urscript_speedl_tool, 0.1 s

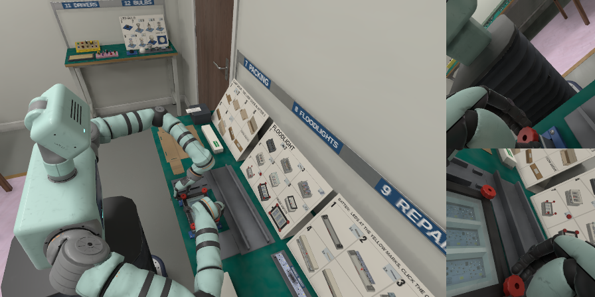R 4 863 541, -1 100 -1, 51 2 86, 28, tips 11 19 104, 18 59 105, 4 60 105. L -141 862 647, 0 100 -1, 85 1 53, 19, tips 15 -23 104, 18 -54 105, 4 -55 105. Base. Camera 920, 3 67 74, 100 -4 0

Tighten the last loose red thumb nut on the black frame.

speedl(in_tool([-0.001, -0.003, 0.003, 0.03, 0.01, -2.10]), a=5) # right
rq_move(159) # right
set_thumb([0.009, 0.003, 0.000]) # right
set_index([0.000, 0.012, 0.000]) # right
set_middle([0.000, 0.000, 0.000]) # right
speedl(in_tool([-0.004, -0.008, 0.008, -0.08, -0.03, -1.51]), a=5) # left
rq_move(191) # left
set_thumb([0.000, 0.000, 0.000]) # left
set_index([0.000, 0.000, 0.000]) # left
set_middle([-0.001, -0.011, 0.002]) # left
set_base([0.000, 0.000, 0.00])
